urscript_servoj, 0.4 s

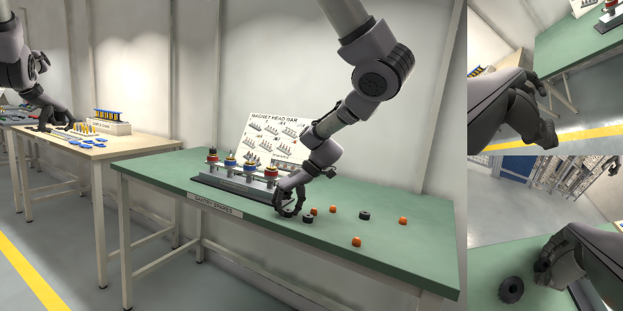R joints -25 40 82 87 -57 -98, 203 -431 878, 0 0 -100, 37 93 0, 27, tips 15 25 125, 22 67 126, 5 69 125, -11 40 66, -27 38 59. L joints 32 6 67 32 -73 -47, 627 249 1066, 0 0 -100, -74 68 0, 26, tips 16 -18 109, 23 -75 110, 5 -43 74, -11 -40 66, -27 -38 59. Torso joints 717. Base. Camera -463 45 1235, 90 -38 -23, -38 -93 5
servoj([-0.4387, 0.6990, 1.4343, 1.5126, -0.9875, -1.7156]) # right
rq_move(182) # right
set_thumb([0.015, 0.025, 0.125]) # right
set_index([0.022, 0.067, 0.126]) # right
set_middle([0.005, 0.069, 0.125]) # right
set_ring([-0.011, 0.040, 0.066]) # right
set_little([-0.027, 0.038, 0.059]) # right
servoj([0.5623, 0.1059, 1.1742, 0.5538, -1.2771, -0.8163]) # left
rq_move(185) # left
set_thumb([0.016, -0.018, 0.109]) # left
set_index([0.023, -0.075, 0.110]) # left
set_middle([0.005, -0.043, 0.074]) # left
set_ring([-0.011, -0.040, 0.066]) # left
set_little([-0.027, -0.038, 0.059]) # left
set_torso([0.717])
set_base([0.000, 0.000, 0.0000])

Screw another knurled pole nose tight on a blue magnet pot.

servoj([-0.4689, 0.7298, 1.4841, 1.5229, -0.9774, -1.6874]) # right
rq_move(224) # right
set_thumb([0.016, 0.031, 0.123]) # right
set_index([0.022, 0.064, 0.125]) # right
set_middle([0.005, 0.067, 0.125]) # right
set_ring([-0.011, 0.040, 0.062]) # right
set_little([-0.027, 0.038, 0.056]) # right
set_index([0.024, -0.075, 0.110]) # left
set_middle([0.005, -0.043, 0.073]) # left
set_ring([-0.012, -0.040, 0.065]) # left
set_base([0.000, 0.000, -0.0002])
